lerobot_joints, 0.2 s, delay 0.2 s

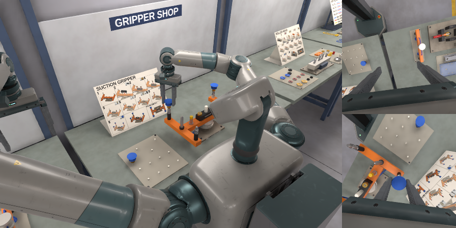R joints 102 29 -89 84 -80 97 -65, 672 -162 209, 0 0 -100, 86 51 0, 48. L joints -23 131 31 88 127 -92 18, 544 472 375, 0 0 -100, 0 100 0, 128. Torso joints 681. Base. Camera -194 397 887, 67 -44 -59, -56 -83 -2
{"right_j1.pos": 102.0, "right_j2.pos": 29.0, "right_j3.pos": -89.5, "right_j4.pos": 83.8, "right_j5.pos": -80.4, "right_j6.pos": 97.5, "right_j7.pos": -65.3, "right_grip.pos": 38, "left_j1.pos": -22.9, "left_j2.pos": 131.4, "left_j3.pos": 30.8, "left_j4.pos": 87.6, "left_j5.pos": 127.4, "left_j6.pos": -92.3, "left_j7.pos": 18.0, "left_grip.pos": 100, "t1.pos": 680.6, "forward.pos": 0.0, "left.pos": 0.0, "turn_left.pos": 0.0}

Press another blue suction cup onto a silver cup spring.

{"right_j1.pos": 101.5, "right_j2.pos": 29.3, "right_j3.pos": -89.6, "right_j4.pos": 84.3, "right_j5.pos": -80.8, "right_j6.pos": 97.0, "right_j7.pos": -65.0, "right_grip.pos": 30, "left_j1.pos": -22.8, "left_j2.pos": 131.4, "left_j3.pos": 30.8, "left_j4.pos": 87.7, "left_j5.pos": 127.4, "left_j6.pos": -92.3, "left_j7.pos": 18.0, "left_grip.pos": 100, "t1.pos": 680.6, "forward.pos": 0.0, "left.pos": 0.1, "turn_left.pos": 0.0}
